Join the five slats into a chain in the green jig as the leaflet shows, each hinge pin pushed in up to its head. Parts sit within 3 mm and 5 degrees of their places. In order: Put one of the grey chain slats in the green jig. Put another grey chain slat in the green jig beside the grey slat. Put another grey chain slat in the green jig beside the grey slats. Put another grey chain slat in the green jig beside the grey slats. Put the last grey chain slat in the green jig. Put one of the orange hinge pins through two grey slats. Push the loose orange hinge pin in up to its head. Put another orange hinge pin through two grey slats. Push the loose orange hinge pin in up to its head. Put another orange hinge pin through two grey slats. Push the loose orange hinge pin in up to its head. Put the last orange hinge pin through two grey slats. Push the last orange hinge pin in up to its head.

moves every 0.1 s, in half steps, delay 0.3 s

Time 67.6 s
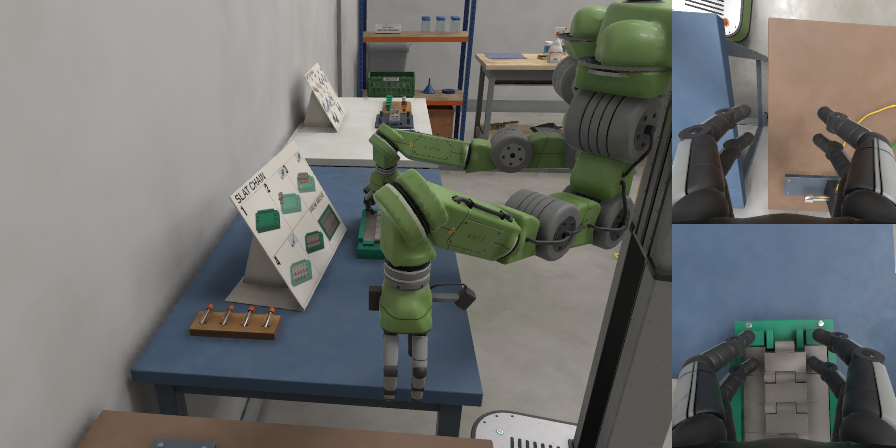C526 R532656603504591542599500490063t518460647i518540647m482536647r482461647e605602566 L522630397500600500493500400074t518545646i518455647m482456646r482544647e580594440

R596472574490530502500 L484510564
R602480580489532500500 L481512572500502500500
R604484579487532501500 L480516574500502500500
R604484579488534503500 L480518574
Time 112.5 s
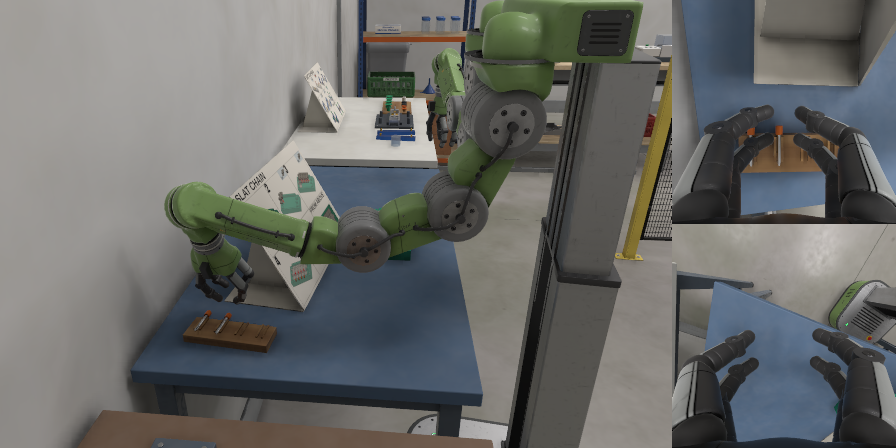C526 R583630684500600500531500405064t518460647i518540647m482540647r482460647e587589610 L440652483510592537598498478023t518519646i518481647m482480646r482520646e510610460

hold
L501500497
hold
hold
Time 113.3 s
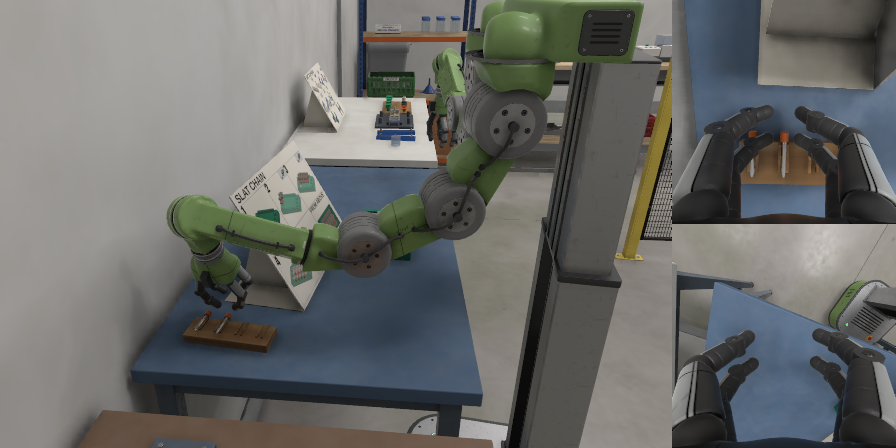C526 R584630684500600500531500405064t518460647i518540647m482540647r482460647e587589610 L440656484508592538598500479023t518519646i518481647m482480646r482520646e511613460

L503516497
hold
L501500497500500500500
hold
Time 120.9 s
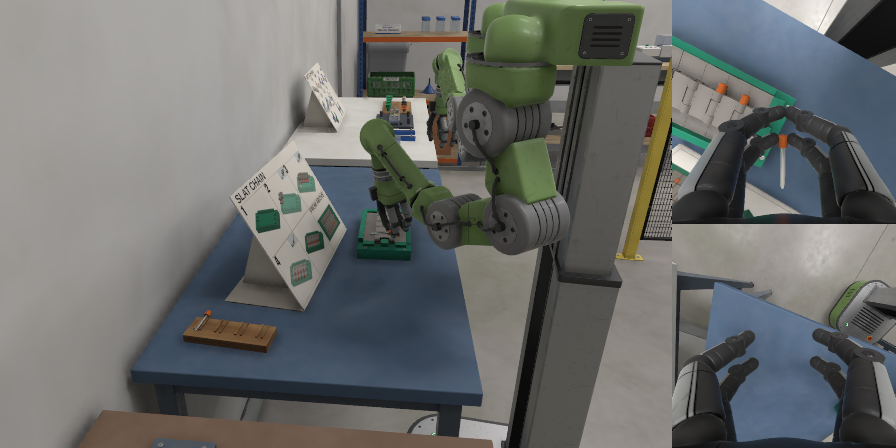C526 R584630684500600500531500405064t518460647i518540647m482540647r482460647e586590610 L537648552524597508531501405000t518507646i518494646m482487647r482511647e556610482

L563518584502534495500
L550532565503526497500
L529536536
L511530510504504498500
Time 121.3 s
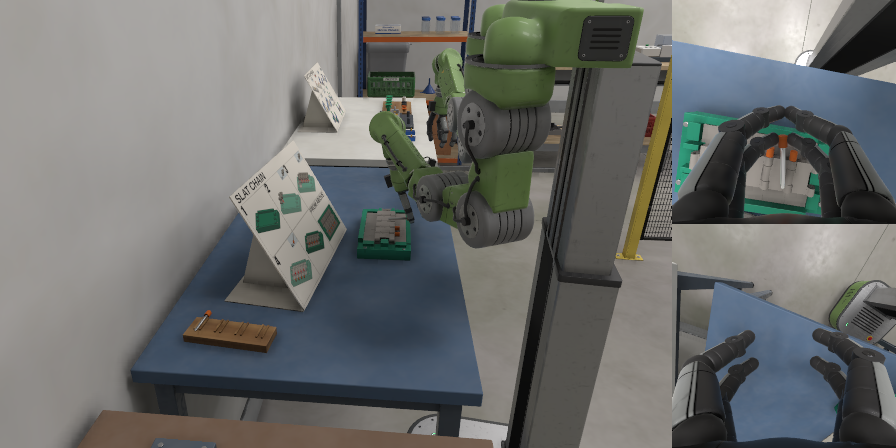C526 R584630684500600500531500405064t518460647i518540647m482540647r482460647e586590610 L552649574535594499502499400000t518507646i518494646m482487647r482511647e553605502

L503518497
hold
hold
L502500499
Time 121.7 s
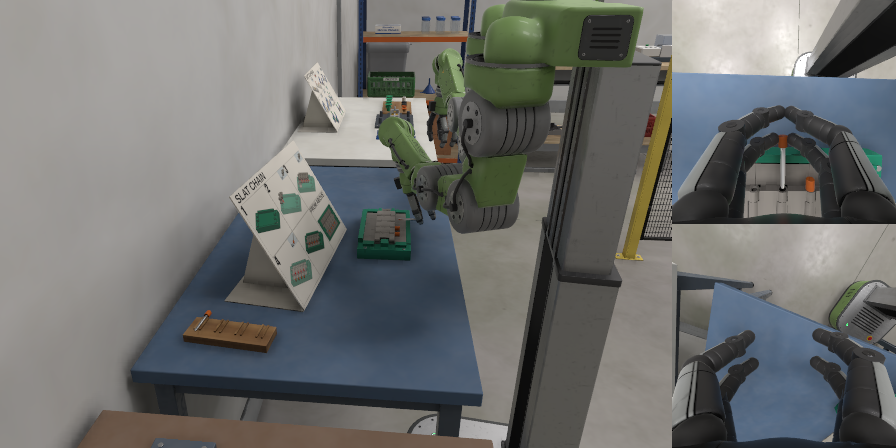C526 R584630684500600500531500405064t518460647i518540647m482540647r482460647e586590610 L558656583536593495490499401000t518507646i518494646m482487647r482511647e554606511

hold
L502498499
hold
hold
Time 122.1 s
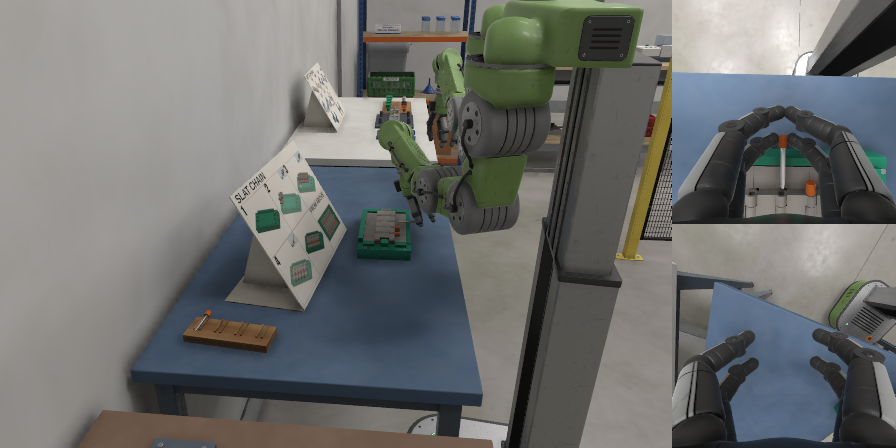C526 R584630684500600500531500405064t518460647i518540647m482540647r482460647e586590610 L558657583536593496490499401000t518507646i518494646m482487647r482511647e554607511

L497498497501500497500
L495500498501502493500
L493500499
L495500498
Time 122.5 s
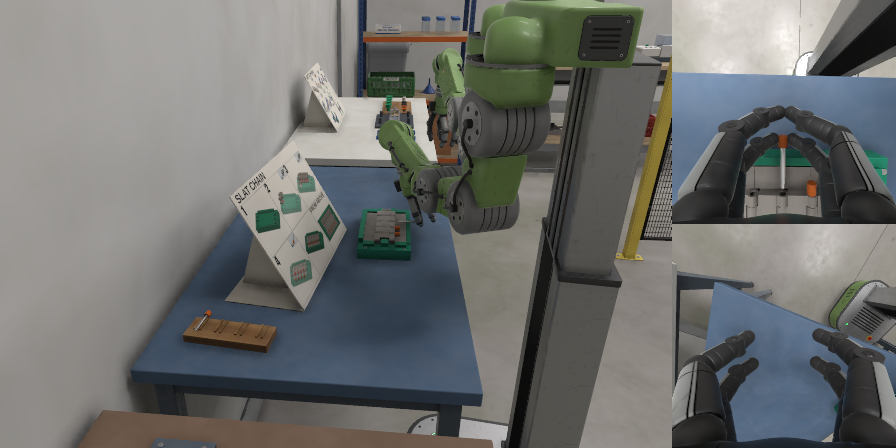C526 R584630684500600500531500405064t518460647i518540647m482540647r482460647e586590610 L558657583536593496490500401000t518507646i518494646m482487647r482511647e554607511

L495498498
L493498499
L490498498
L488498498
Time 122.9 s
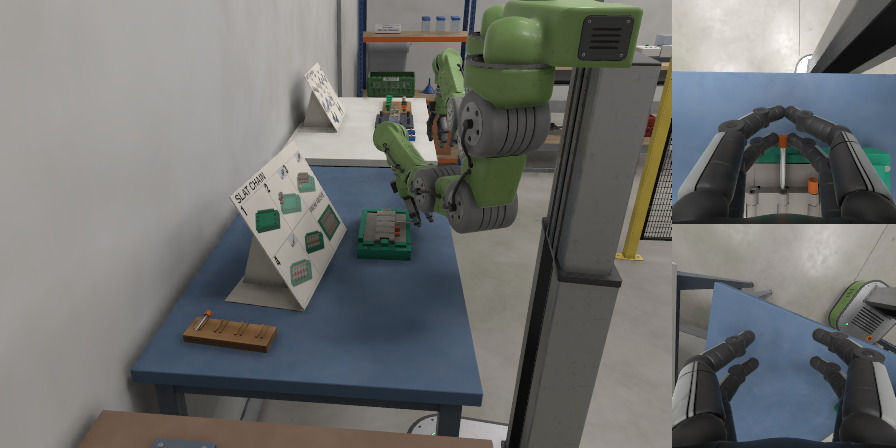C526 R584630684500600500531500405064t518460647i518540647m482540647r482460647e586590610 L557657583539592496489500401000t518507646i518494646m482487647r482511647e553607511

L488498498
L491498500
L493498499
L495498498
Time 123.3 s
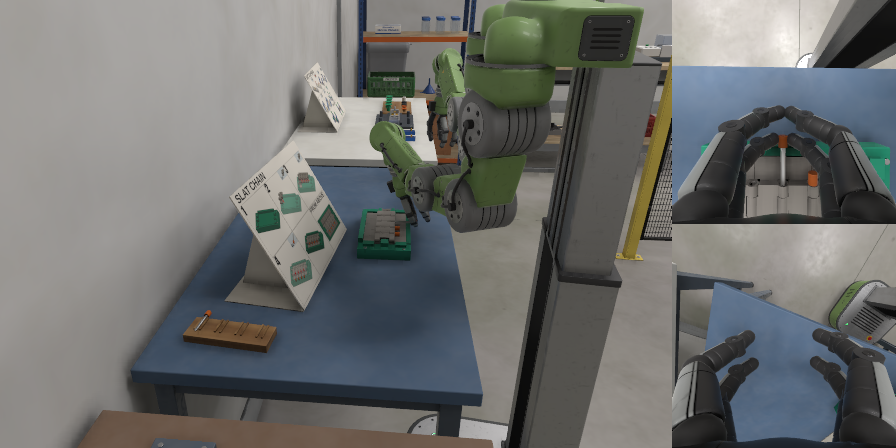C526 R584630684500600500531500405064t518460647i518540647m482540647r482460647e586590610 L554657584539592496489500401000t518507646i518494646m482487647r482511647e552606512

hold
hold
hold
Lt500499499i500501499m500505498r500495498
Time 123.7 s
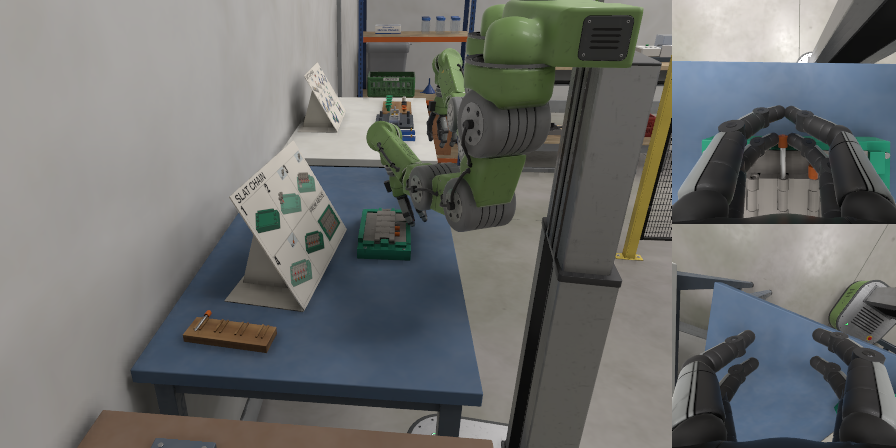C526 R584630684500600500531500405064t518460647i518540647m482540647r482460647e586590610 L552657584539592496489500401000t518507646i518494646m482487647r482511647e551606512

Lt500503500i500497500m500502499r500499499
Lt500507501i500492501m500498500r500503500
Lt500508501i500490501m500497500r500505500
Lm500497500
Li500496500
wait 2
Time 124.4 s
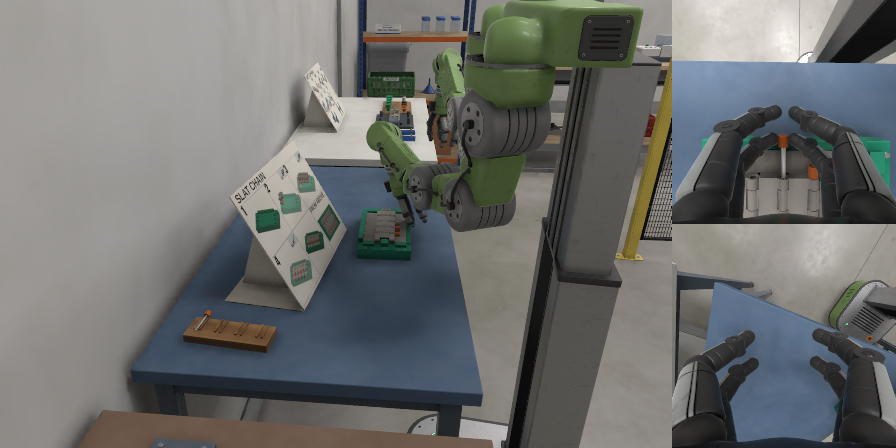C526 R584630684500600500531500405064t518460647i518540647m482540647r482460647e586590610 L552657584539592496489500401010t518513647i518488646m482486647r482514647e551606512

L510500498
L524502496500498500500
L527502497
L516500497
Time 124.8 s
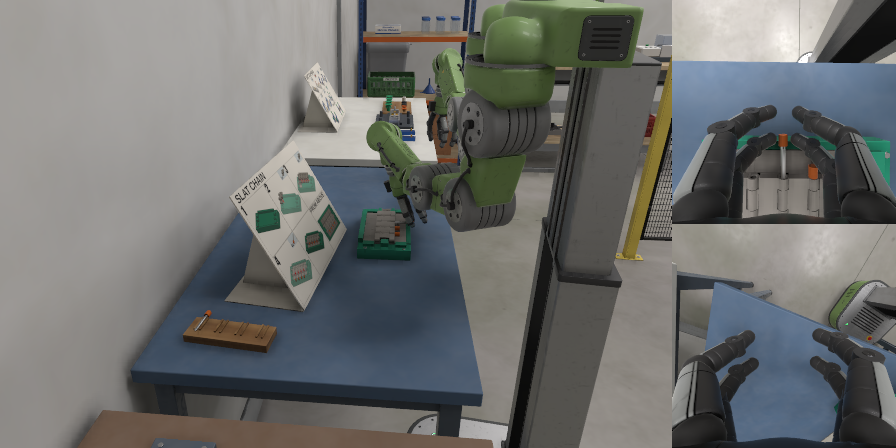C526 R584630684500600500531500405064t518460647i518540647m482540647r482460647e586590610 L553657584539592496489500401016t518516647i518484647m482484647r482517647e551606512

hold
hold
hold
hold
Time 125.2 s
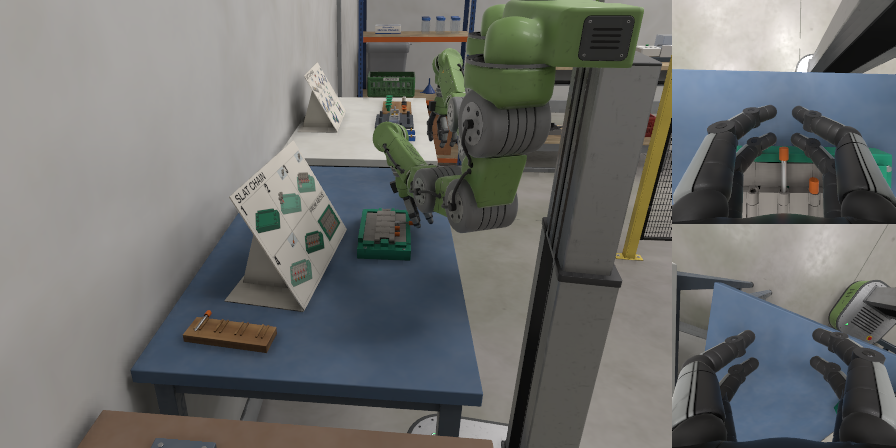C526 R584630684499600500531500405064t518460647i518540647m482540647r482460647e586590610 L557658584539592496490500401016t518516647i518484647m482484647r482517647e553607512

L500500496501500502500t500497500i500503500m500503500r500496500
L498500496t500495500i500505500m500505500r500494500
L497498499t500495500r500494500
L496498500t500495500i500505500m500505500r500494499
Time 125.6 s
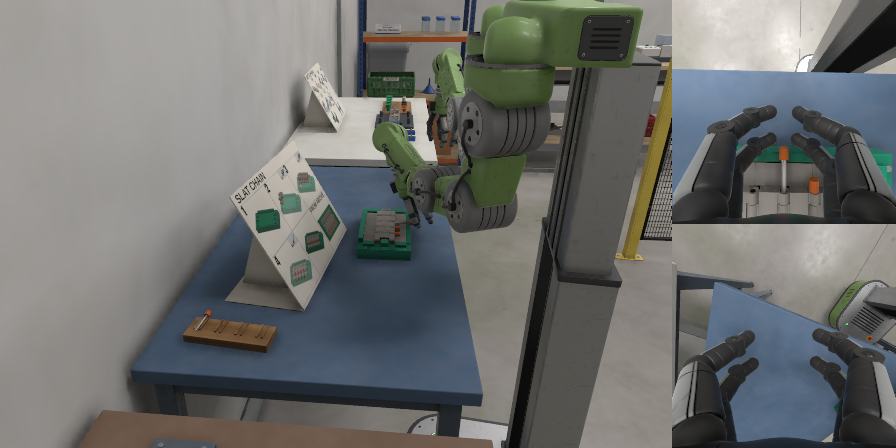C526 R584630684500600500531500405064t518460647i518540647m482540647r482460647e586590610 L556658584539592496490500401016t518516647i518484647m482484647r482517647e553607512

L495498498t500495500i500505500m500505500r500494499
L492498497t500495500i500505500m500505500r500494500
L490498498t500495500i500505500m500505500r500495500
L490496498t500498499i500503499m500503499r500498499
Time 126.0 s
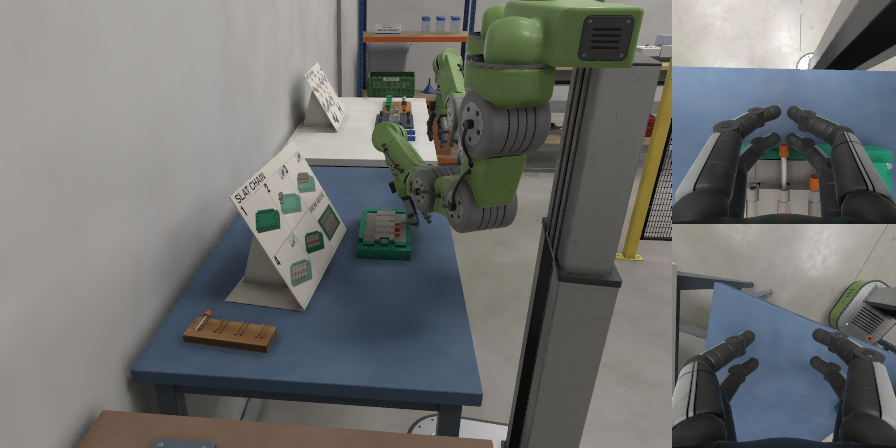C526 R584630684500600500531500405064t518460647i518540647m482540647r482460647e586590610 L555658584539592496490500401005t518510647i518489647m482489647r482510647e552607512

L494492496t500494497i500509496m500509496r500492496
L495490498t500495498i500507497m500507497r500494497
L492494497
L486496497
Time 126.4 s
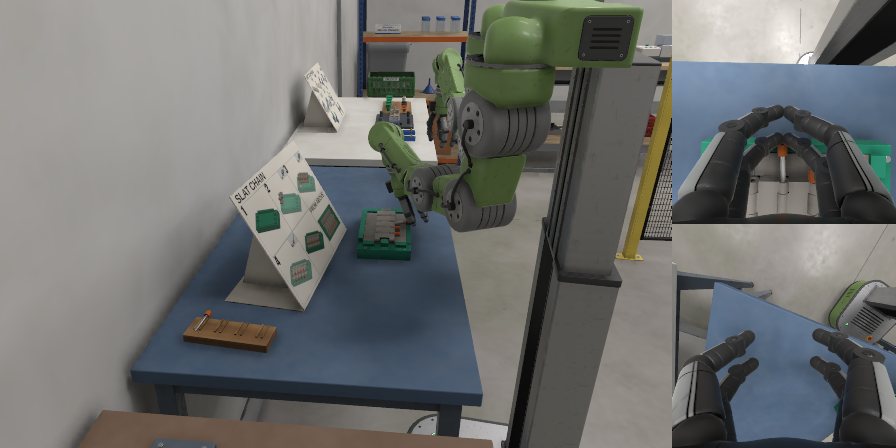C526 R584630684500600500531500405064t518460647i518540647m482540647r482460647e586590610 L553657584539592496490500400000t518506647i518493647m482493647r482506647e551606512

L482498499
L480498500t500497498i500506498
L480498498
L480498500m500505498
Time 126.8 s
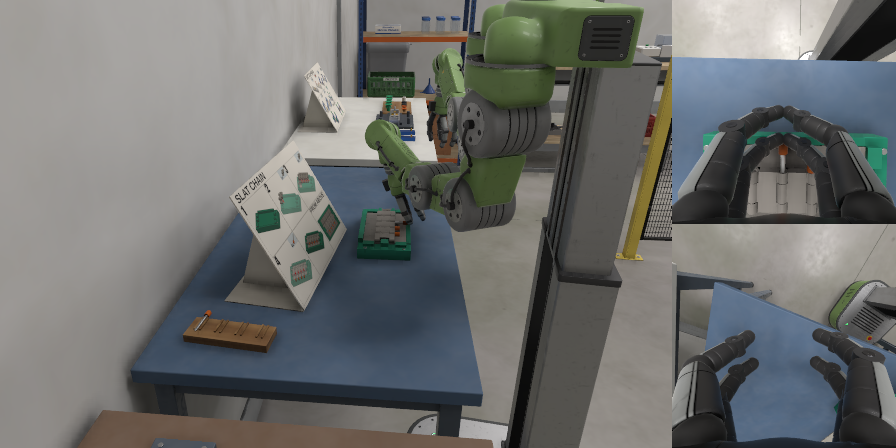C526 R584630684500600500531500405064t518460647i518540647m482540647r482460647e586590610 L551656584539592497490500401000t518505647i518493647m482493646r482506646e550605512

L485498500i500505498r500495498
L490498498
L501500497
L507500497
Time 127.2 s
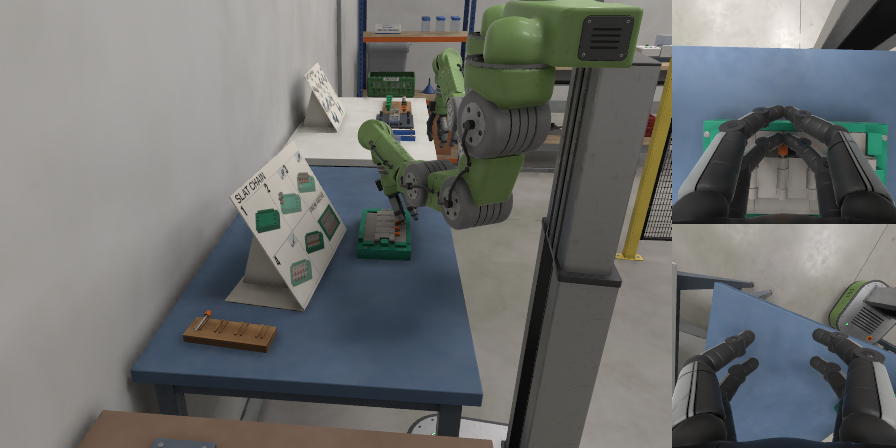C526 R584630684500600500531500405064t518460647i518540647m482540647r482460647e586590610 L546656584539592496490500401000t518506646i518493647m482493647r482506646e548604514

hold
hold
Li500504498
Lt500497499
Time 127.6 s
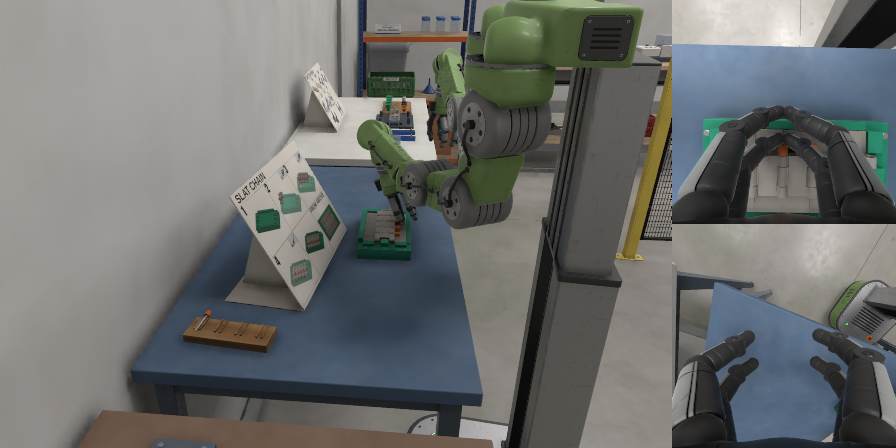C526 R584630684500600500531500405064t518460647i518540647m482540647r482460647e586590610 L546656584539592496490500401000t518506646i518493647m482493647r482506646e548604514

L503494497m500504498r500496498
L502480495500498500500t500502499i500500499m500500499r500500499
L497466488501496502500t500510500i500491500m500492500r500509500
L480464459501490506500t500514500i500486500m500487500r500514500
L463468425500480511500m500488501r500513501
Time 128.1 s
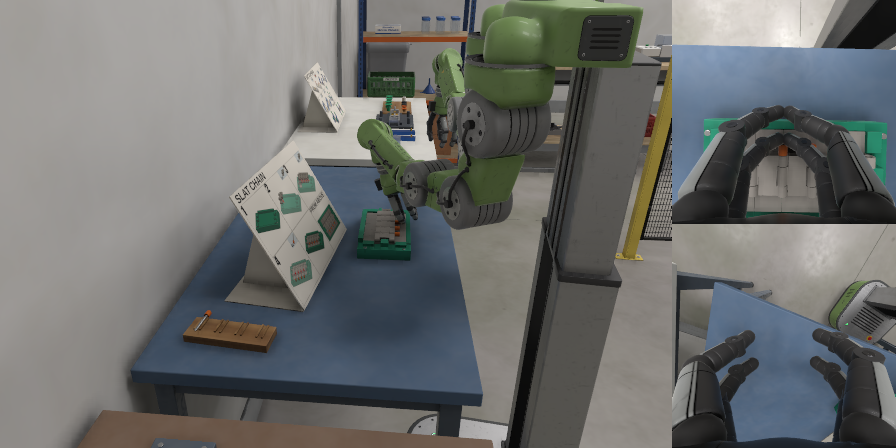C526 R584630684500600500531500405064t518460647i518540647m482540647r482460647e586590610 L546656584539592496490500400000t518506647i518493647m482493646r482506646e548604514

L451482397499472513500m500492500
L446494386498470516500i500497500
L444498382497470519500m500499500r500501500
L445500384495470519500
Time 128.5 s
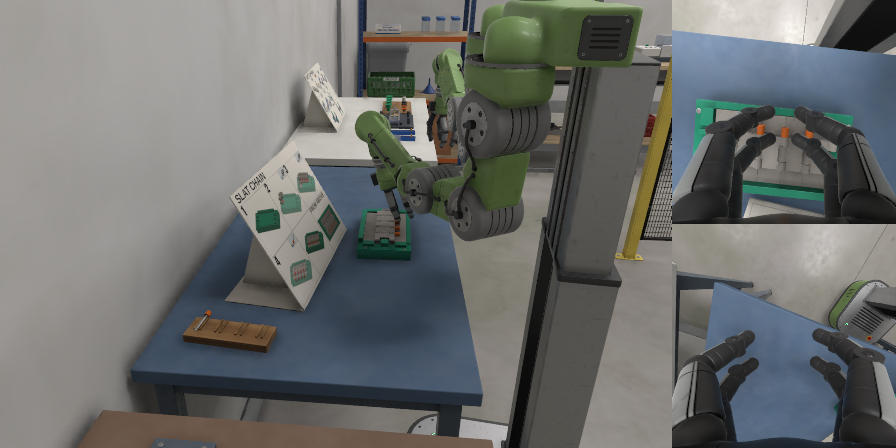C526 R584630684499600499531500405064t518460647i518540647m482540647r482460647e586590610 L540649573533594502502501400023t518519647i518481646m482482647r482518647e549604505

Re501504502 L447500383494470520500i500501500e531500417
L449500383490470522500t500499500m500501500r500499500e534502424
L449498383488468523500e536506432
L449498383488468523500e535508441
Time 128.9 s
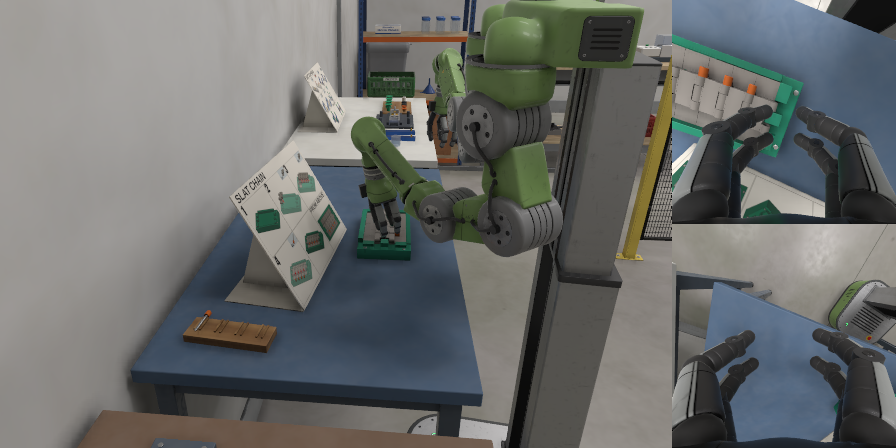C526 R584630684499600500531500405064t518460647i518540647m482540647r482460647e586590610 L527648548519598508524503403025t518520646i518479647m482480647r482520647e554609483

L448494381485466522500e535502450
Re500498500 L448494381485466522500e531508460
L447492383485466520500e527504471
L443492385483466516500e517498484
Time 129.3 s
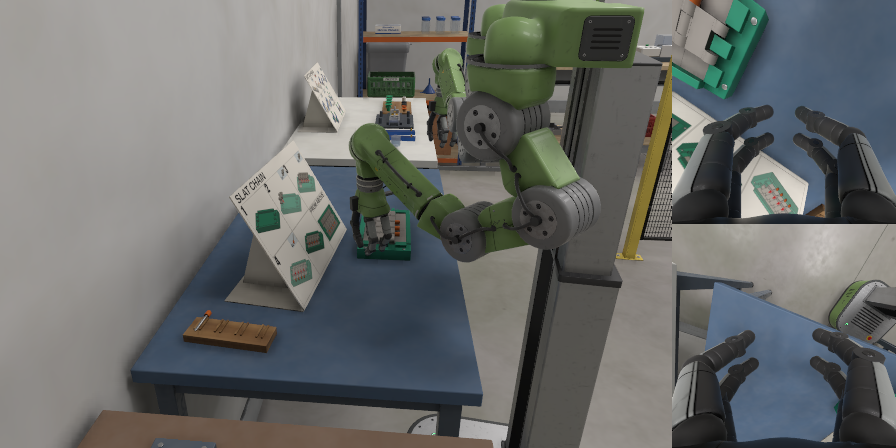C526 R584630684499600500531500405064t518460647i518540647m482540647r482460647e586591610 L516647523501600504546503411023t518519646i518480646m482481647r482519647e562611468

L436490388483464512500
L429492393486464508500
L419492400491466504500
L409494407497468499500
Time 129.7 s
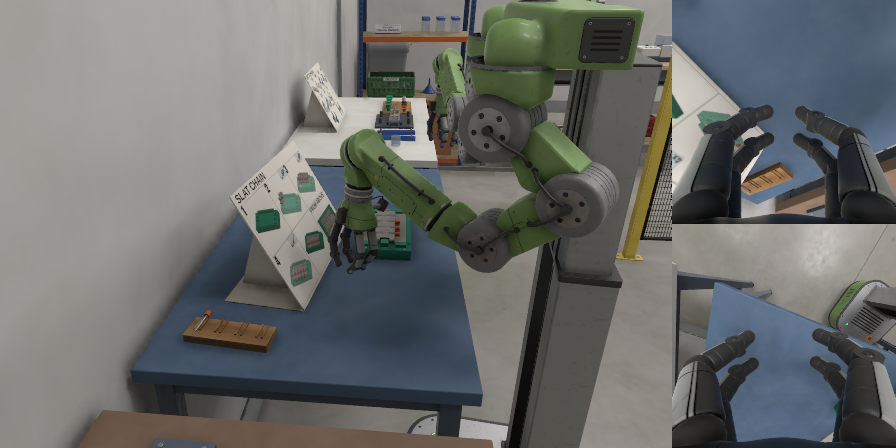C526 R584630684499600500531500405064t518460647i518540647m482540647r482460647e586590610 L503645498489599493567502426023t518519646i518480646m482481647r482519647e568612461

L397494418507468495500
L387496431514470492500
L380498450521472489500
L374500466527476486500e364466489
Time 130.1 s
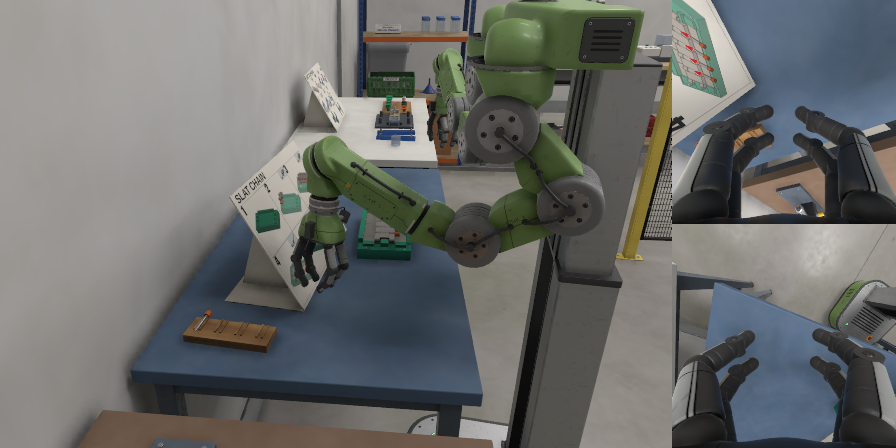C526 R584630684499600500531500405064t518460647i518540647m482540647r482460647e586590610 L485644478492599487584500445023t518519646i518480646m482481647r482519647e561610464

L374502485530480489500e368456483
L378506505529480492500
L386510530524480496500
L394512553520482500500
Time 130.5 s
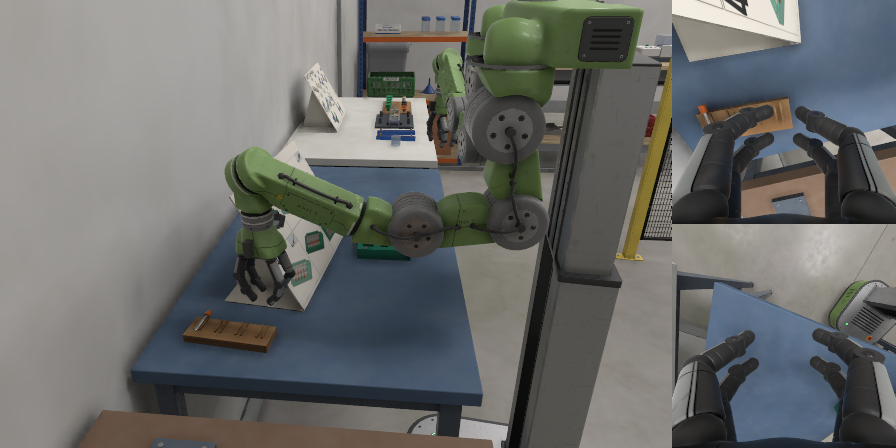C526 R584630684500600500531500405064t518460647i518540647m482540647r482460647e586590610 L463644470503600501592498461023t518519646i518480646m482481647r482519647e534605464

L415524565509486505500
L440538568500488509500
L468544547
L488538518501496506500
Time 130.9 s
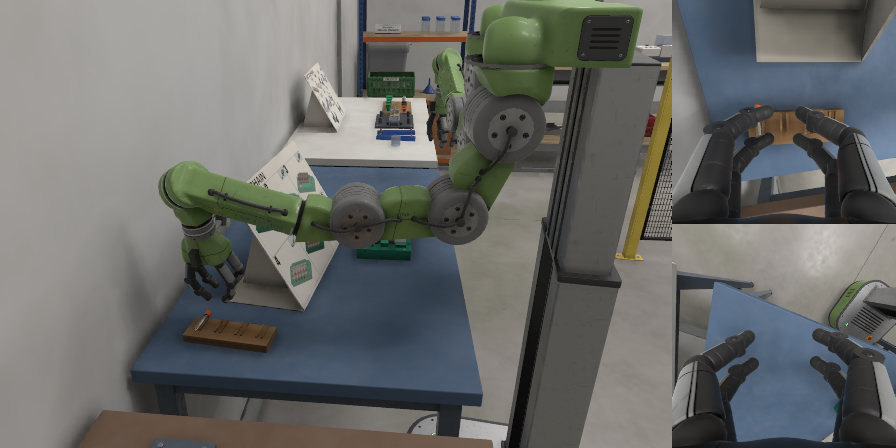C526 R584630684500600500531500405064t518460647i518540647m482540647r482460647e587590610 L437647476509598519596496474023t518519646i518480646m482481647r482519647e508599462

L499524503
hold
L503502497
hold
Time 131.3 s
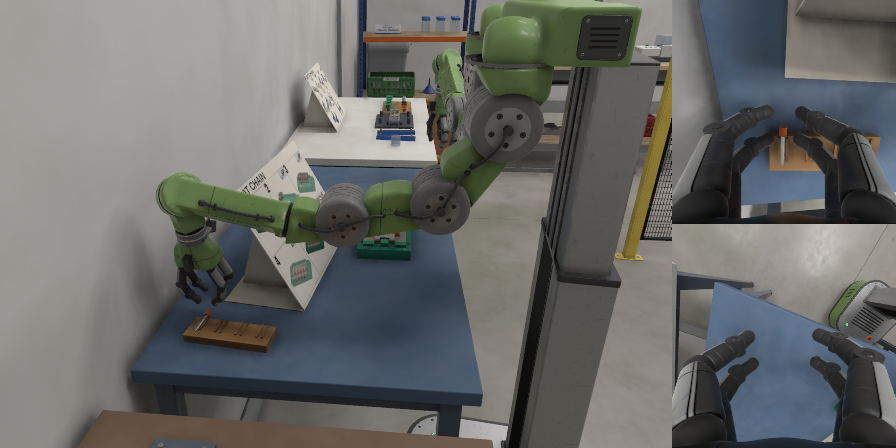C526 R584630684500600500531500405064t518460647i518540647m482540647r482460647e587590610 L429656486505598519598499480023t518519646i518480646m482481647r482519647e502601467

hold
hold
L502512499
L502526499
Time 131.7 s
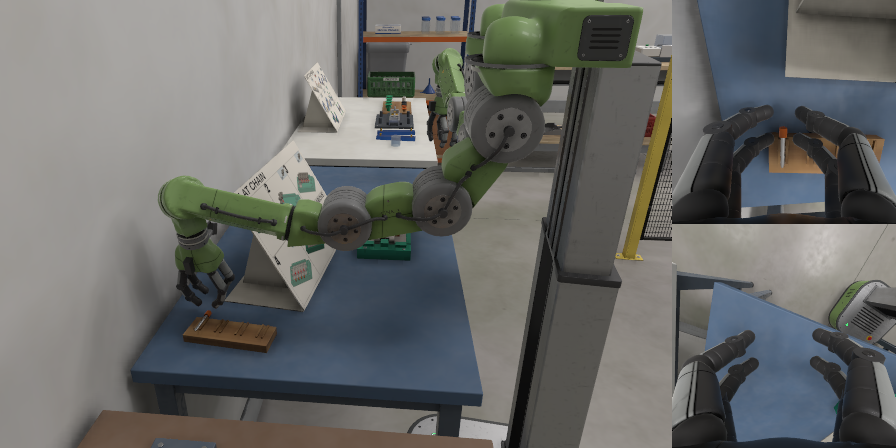C526 R584630684500600500531500405064t518460647i518540647m482540647r482460647e587590610 L429657486504598519598500480023t518519646i518480646m482481647r482519647e503603467

L502530499
L501524497
L501514497
hold
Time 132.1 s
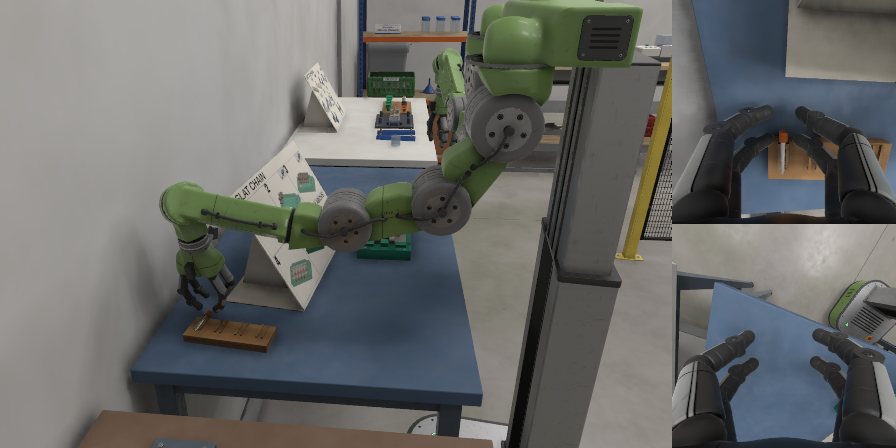C526 R584630684500600500531500405064t518460647i518540647m482540647r482460647e587590610 L429660486504598519598500480023t518519646i518480646m482481647r482519647e503604467

hold
hold
L501500497
hold
hold
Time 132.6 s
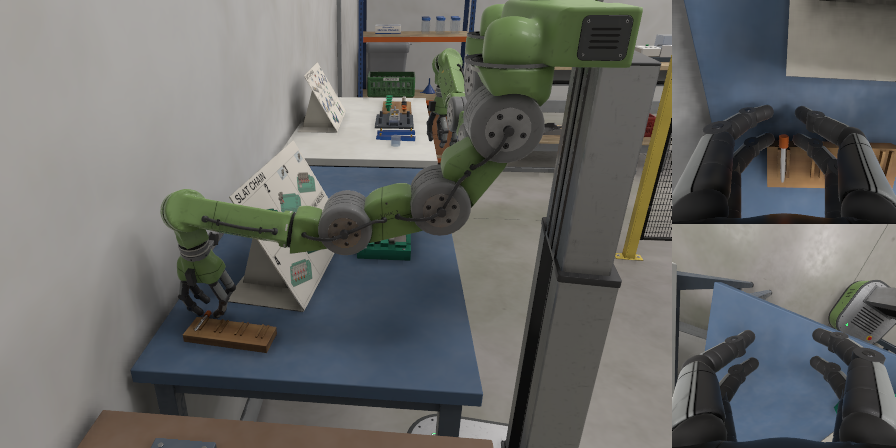C526 R584630684500600500531500405064t518460647i518540647m482540647r482460647e587590610 L429663487504598519598500480023t518519646i518480646m482481647r482519647e503605467

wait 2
Lt500495500i500505500m500505500r500495500
hold
Lt500495500i500505500m500505500r500494500
Lt500495500i500505500m500505500r500494500
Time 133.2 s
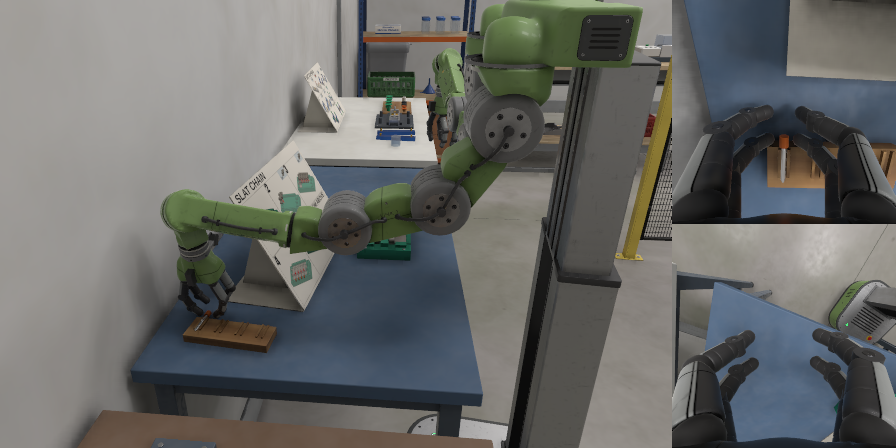C526 R584630684500600500531500405064t518460647i518540647m482540647r482460647e587590610 L429664486504598519598500480023t518519646i518480646m482481647r482519647e503605467

Lt500495500i500505500m500505500r500494500
Lt500495500i500505500m500505500r500494500
Lt500495500i500505500m500500499r500499499
Lt500495500i500505500m500500499
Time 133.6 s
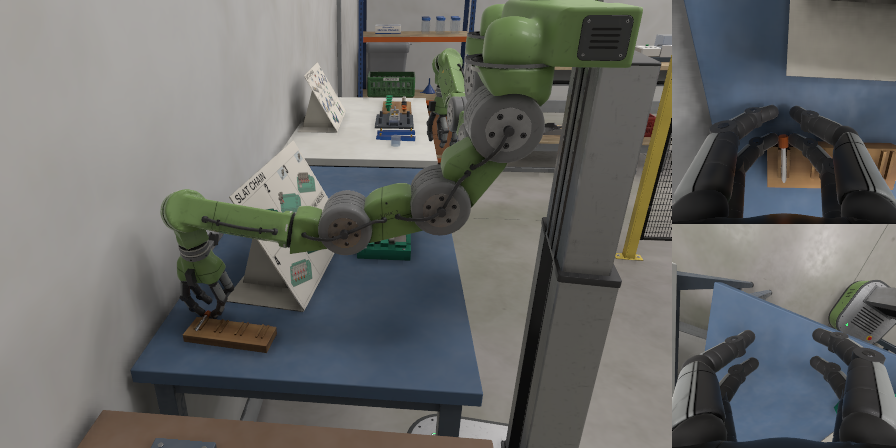C526 R584630684500600500531500405064t518460647i518540647m482540647r482460647e587590610 L429664486504598519598500480010t518512646i518487647m482487647r482513647e503605467

Lt500496500i500505500
Lt500499499i500502499m500504499r500495498
Lt500497498i500506497m500508497r500490497
Lt500498498i500504497m500507498r500492498
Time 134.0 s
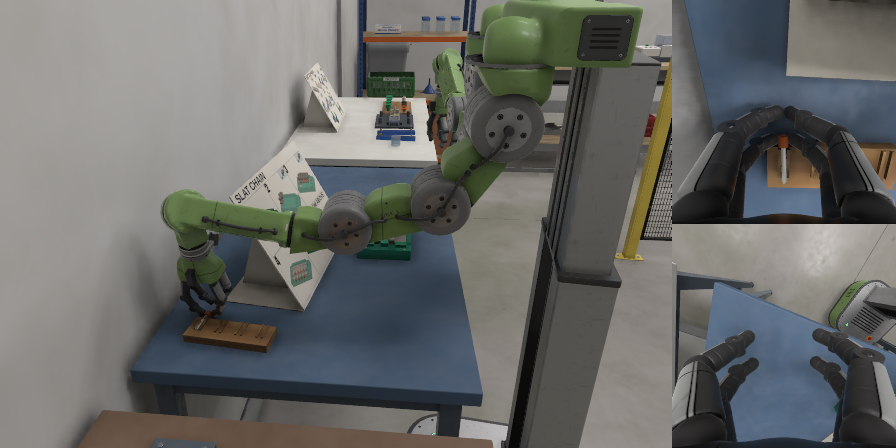C526 R584630684500600500531500405064t518460647i518540647m482540647r482460647e587590610 L429663486504598519598500480000t518507647i518492647m482486647r482513647e503605467

Lm500506498
hold
L503496497
L503494497
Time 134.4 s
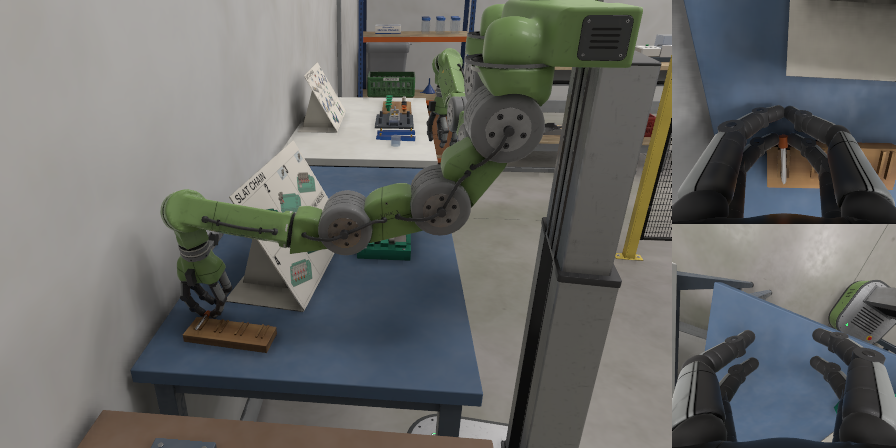C526 R584630684500600500531500405064t518460647i518540647m482540647r482460647e587590610 L429664486504598519598500480000t518506646i518493646m482487646r482511647e503605467

L502490499
L502488499
L504484498
L503480497
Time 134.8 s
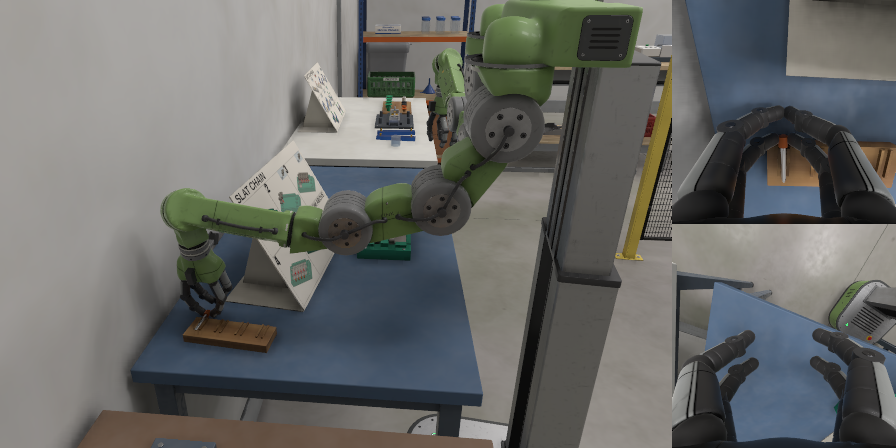C526 R584630684500600500531500405064t518460647i518540647m482540647r482460647e587590610 L429663486504598520598500480000t518506646i518493646m482487647r482511647e503605467

L501480497
L501482497
L501488497
L501492497
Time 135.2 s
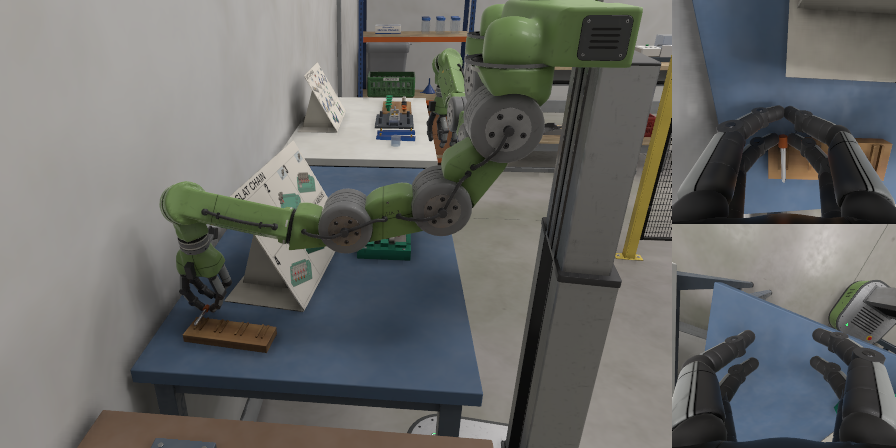C526 R584630684500600500531500405064t518460647i518540647m482540647r482460647e587590610 L429660486504598519598500480000t518506646i518493646m482487647r482511647e503604467

hold
hold
hold
L503480497
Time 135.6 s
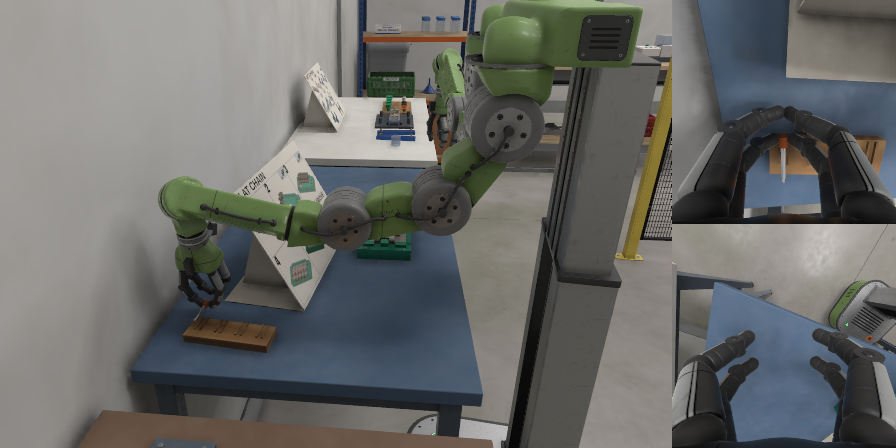C526 R584630684500600500531500405064t518460647i518540647m482540647r482460647e587590610 L429657486504598520598500480000t518506646i518493646m482487647r482511647e503603467

L508462492
L529456466505502498500
L553458437507506495500
L582468427498510496500
L604480433488514498500
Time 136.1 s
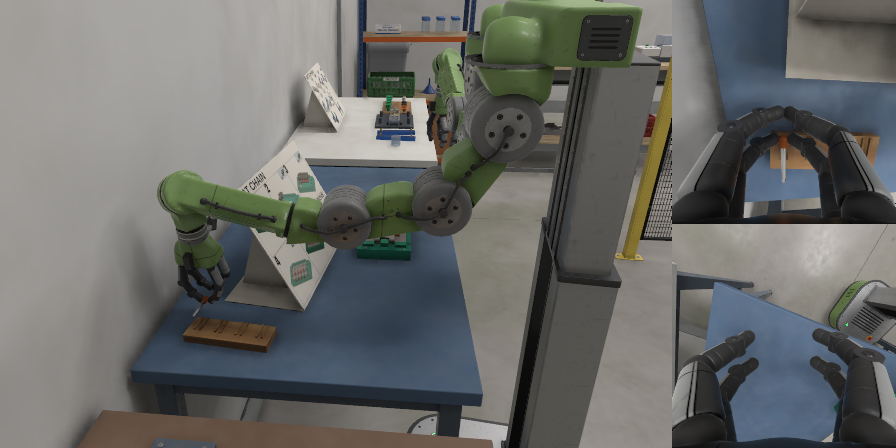C526 R584630684500600500531500405064t518460647i518540647m482540647r482460647e587590610 L429654486504598520598500480000t518506646i518493646m482487647r482511647e503602467

L617488453477520503500
L620490476468524507500
L622492499465526509500
L624496518463528510500
